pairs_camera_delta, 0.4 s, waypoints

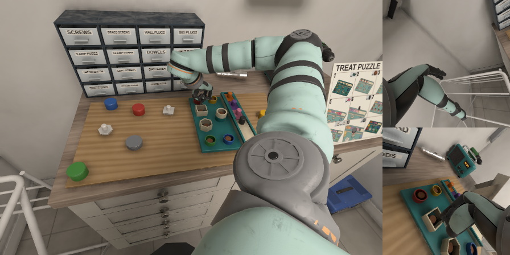R 40 -96 672, -7 69 72, 88 -29 37, 0, tips 17 37 67, 15 40 105, 5 36 63. L -477 37 83, -8 70 71, 78 49 -39, 81, tips 13 10 103, 18 -89 104, 3 -90 105. Base. Head -52 42. Camera 490, 8 -70 -71

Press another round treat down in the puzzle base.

R: position x=+3 y=+5 z=-10 rotation rx=-0.1 ry=+0.0 rz=+0.0 thumb thumb_x=+0 thumb_y=+0 thumb_z=+0 index index_x=-1 index_y=+0 index_z=+0 middle middle_x=+0 middle_y=-1 middle_z=+0 | L: position x=+0 y=+0 z=+1 rotation rx=+0.0 ry=+0.1 rz=+0.0 | base forward=+0 left=+0 turn_left=+0.0 | head pan=+0.1 tilt=+0.0
